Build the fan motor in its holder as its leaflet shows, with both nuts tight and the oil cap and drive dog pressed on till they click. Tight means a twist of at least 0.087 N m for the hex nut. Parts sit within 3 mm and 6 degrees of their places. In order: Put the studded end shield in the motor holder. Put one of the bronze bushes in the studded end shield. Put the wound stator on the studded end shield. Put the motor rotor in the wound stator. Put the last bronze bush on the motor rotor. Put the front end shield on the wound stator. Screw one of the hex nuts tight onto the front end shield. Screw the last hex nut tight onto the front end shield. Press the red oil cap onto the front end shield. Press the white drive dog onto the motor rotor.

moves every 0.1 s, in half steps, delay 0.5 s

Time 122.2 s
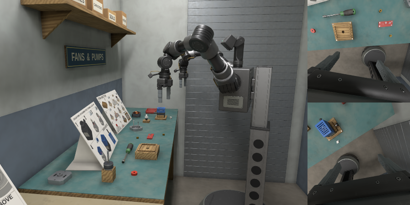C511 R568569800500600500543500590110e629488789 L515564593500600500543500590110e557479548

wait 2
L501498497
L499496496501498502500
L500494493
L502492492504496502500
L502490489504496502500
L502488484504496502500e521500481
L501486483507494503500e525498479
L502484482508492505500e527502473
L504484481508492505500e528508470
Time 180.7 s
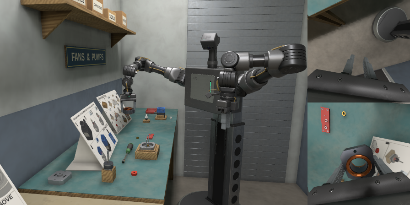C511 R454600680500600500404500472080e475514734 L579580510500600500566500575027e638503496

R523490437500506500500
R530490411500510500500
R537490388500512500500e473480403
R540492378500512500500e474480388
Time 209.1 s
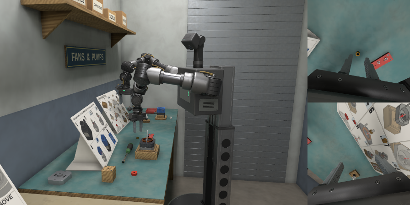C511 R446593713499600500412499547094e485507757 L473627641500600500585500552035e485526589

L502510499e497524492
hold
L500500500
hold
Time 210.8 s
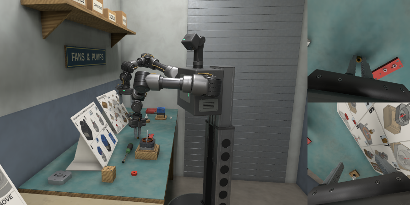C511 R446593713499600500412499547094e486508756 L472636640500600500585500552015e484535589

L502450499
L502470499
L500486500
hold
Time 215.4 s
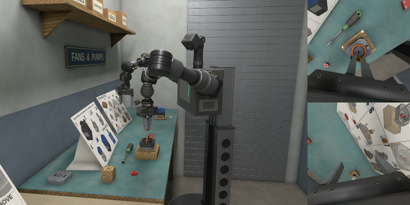C511 R446593713499600500412499547094e486508756 L491601570500600500585500553015e506508516

L500512500
L500524500
L500538500
L500548500
L500550500e486532504
L500542500
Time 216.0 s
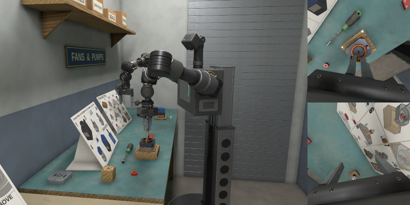C511 R446593713499600500412499547094e486508756 L491601571500600500585500553015e506509517

L502526499
L502514499
hold
L500502500
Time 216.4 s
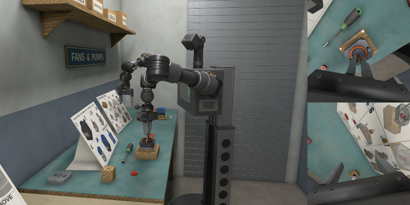C511 R446593713499600500412499547094e486508757 L491610571500600500585500553015e503516517

hold
hold
L500500500500500500514
L500500500500500500505
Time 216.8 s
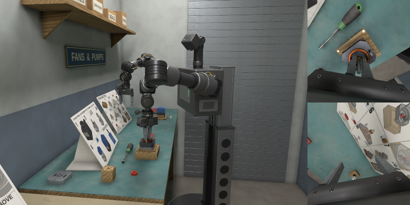C511 R446593713499600500412499547094e486508756 L491615570500600500585500553015e502519517

hold
hold
hold
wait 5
L500488500
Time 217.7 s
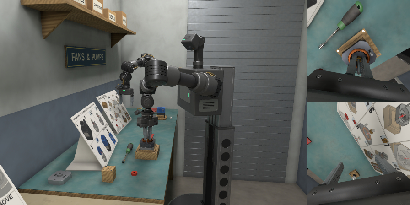C511 R446593713499600500412499547094e486508756 L491615570500600500585500553018e502519517

L500472500
L500450500
L502432499500500500505
L507416488
L511414476500502500516
L523428454500508500500e564444458
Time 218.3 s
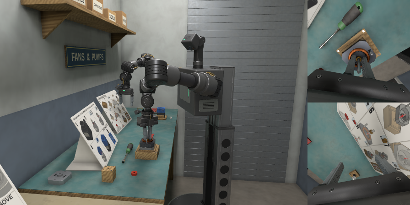C511 R446594713500600500412499547094e486508756 L491613570500600500585500553020e502517517

L532448432500510500513e579446449
L542470411499512498500e591470431
L549488396499512498513e600504418
L552498390501514497500e605524415
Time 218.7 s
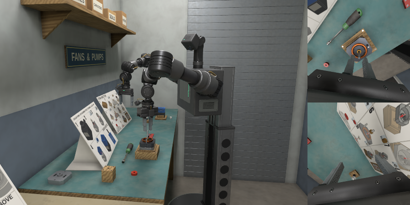C511 R446594713500600500412500547094e486508756 L492596568500600500585500553036e510506514

L551500388500514500512e613518424
L552504390500514500500e614524433
L550508393498514501507e609542441
L544516407497512499500
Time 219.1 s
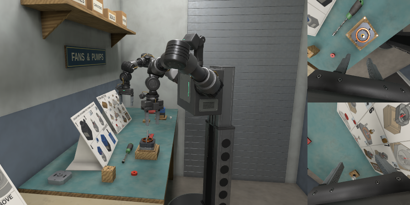C511 R446594713500600500412500547094e486508757 L502589548500600500590500544062e528500500

L535524422497510499500
L523526444499508498500
L513524465
L505514485
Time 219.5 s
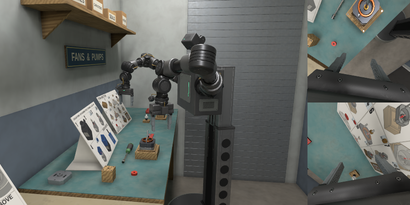C511 R446593713499600500412499547094e485507756 L511590529500600501593500536081e552506486

hold
L500500500
hold
hold
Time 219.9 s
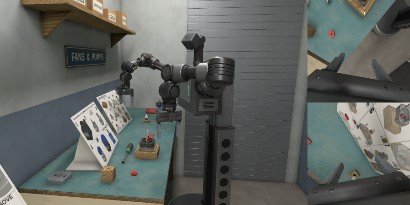C511 R446593713499600500412499547094e485507757 L517595516500600501595500530081e564516480

B501500497
B505500486
B511500471
R498502504 B517499455
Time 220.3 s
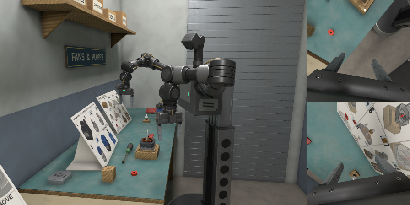C511 R446593713499600500412499547094e485507757 L517595516500600500595500530081e564517480

L492500503 B521499442
R499504506 B525498432
B527498426
L499500503498502501500 B528498425
B528498425
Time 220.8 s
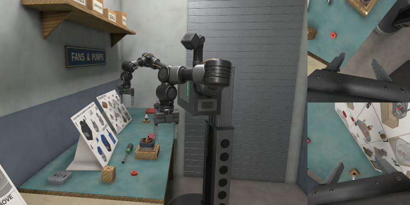C511 R448593722499600501415499553094e490507763 L505595520500600500597500524081e548517481

L501500502500500500500 B526498429
B523498438
B519499450
L503498498 B514499463
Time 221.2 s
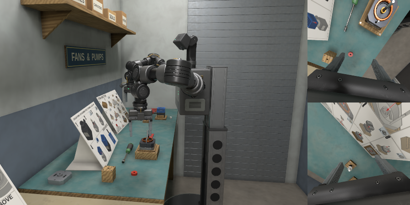C511 R457594747500600500428499570094e507508778 L470595538500600500600500503081e506516491

R501496497 L504500495 B508499478
R499496496
R499498496 L504500495
hold
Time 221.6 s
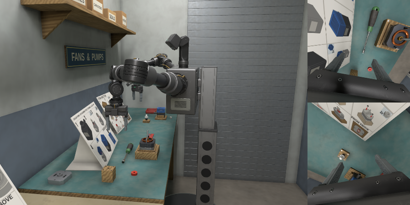C511 R468594766500600500441500581094e524508789 L446595558500600500599500486081e470516506

hold
hold
hold
hold
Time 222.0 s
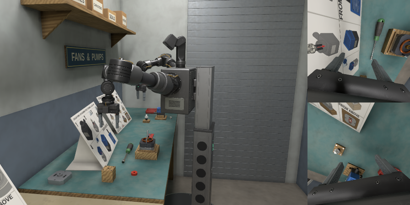C511 R472593771500600500446500584094e528507791 L439595565500600500598500480081e463517510

hold
B500500500
R500502500e498498501 L500502500e498496501
Re497494502 Le496492501
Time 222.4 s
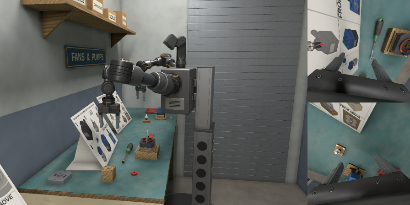C511 R472594771500600500445499584094e527508790 L439595564500600500598500481081e463517510

Re495488503 Le496486501
Re493486504 Le494482502
Re493484504 Le494480502
Re493482504 Le492476503
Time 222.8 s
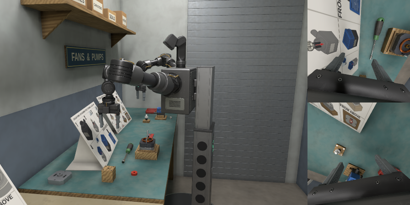C511 R472593771500600501445499584094e527507790 L440595564500600500598500481081e463517510

Re492482503 Le492476503
Re492482503 Le492476503
Re492484503 Le492480503
R500498500e495486503 L500498500e494482502
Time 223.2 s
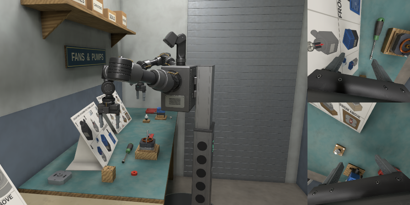C511 R472594771500600500445499584094e526505791 L440596564500600500598500481081e462513510

Re497490502 Le496486501
R500498500 L500498500
hold
hold
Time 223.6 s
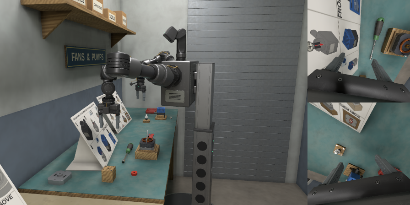C511 R472594771500600501445499584094e524501792 L440596564500600500598500481081e460508511

hold
hold
R500500500 L508508490
L515520479
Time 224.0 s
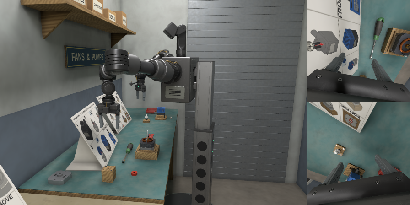C511 R472594771500600501445499584094e524500792 L439596564500600500598500481081e459506511

L526536459
L535548444
L538552427
L535550410
Re499500498 L521534398e610564445
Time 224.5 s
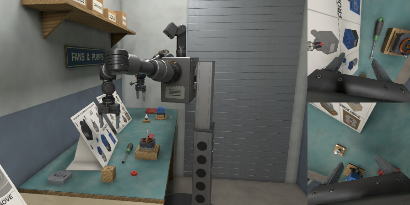C511 R472594771500600500445499584094e524500792 L440597563500600500598500481081e461508509

L510518388500500500504e605542456
L502508379e594516468
L493502383498500501503e571500477
L477500384e542484487
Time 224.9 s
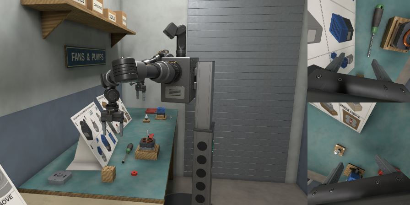C511 R472594771500600500445499584094e524500792 L448608548500600500598500481081e477521498

Re499498498 L459498393498500501503e509476496
L436498406e477476505
L420500421498500501506
L404500441
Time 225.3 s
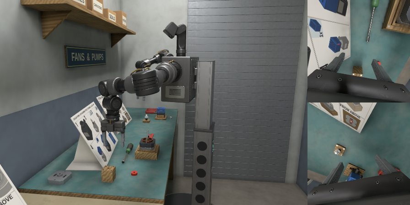C511 R472594771500600500445499584094e524499792 L449610524500600501598500481085e497527491

L393500460498502501505
L384500483
L380504499498502501503
L381514511498504501500
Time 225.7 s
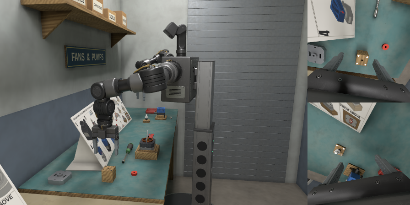C511 R472593771500600500445499584094e523499792 L441610505500600500598500481093e494523492

L384524516
L403534516
L422540515499502503500
L453538512
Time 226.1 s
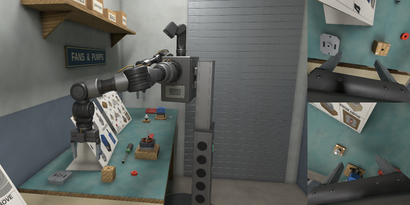C511 R472594771500600501445499584094e523499792 L417611497501600500598499480101e474524500

L475532509
L489522505
L495514503
hold
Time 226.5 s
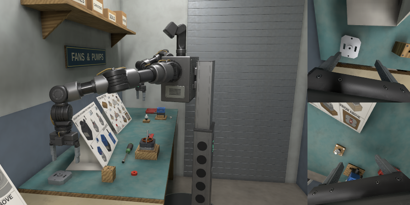C511 R472594771500600501445499584094e523499792 L399616498501600500598499478101e452529517

L498502501
hold
hold
hold
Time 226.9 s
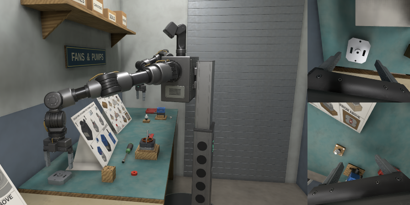C511 R472594771500600501445499584094e523499792 L394622499500600500597500478101e447533522

L499508503
L499518506
L497530507
L497536507500502500500
L499542506
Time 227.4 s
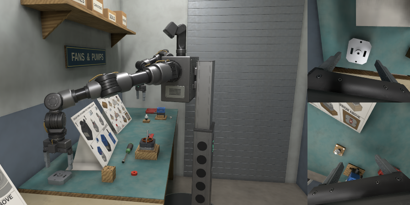C511 R472594771500600500445499584094e523499792 L394623500500600500597500478101e447533522

L499542503
L500532500
L500522500
L500512500
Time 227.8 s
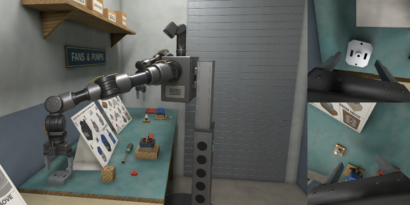C511 R472594771500600500445499584094e523499792 L393629501500600500597500477101e446537525

L500508500
hold
hold
hold
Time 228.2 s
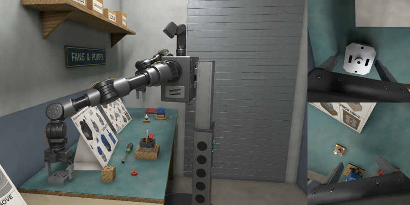C511 R472594771500600500445499584094e523499792 L393635501500600500597500477101e444542529

L500500500500500500460
L502500499500500500460
L500500500500500500460
L500498500500500500460
